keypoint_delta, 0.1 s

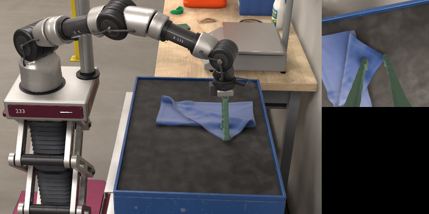R 202 909 1408, 8 100 0, -1 0 -100, 47. Camera 1889, 0 51 86, 100 0 0

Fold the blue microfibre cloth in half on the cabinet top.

R500501501500501500500500500
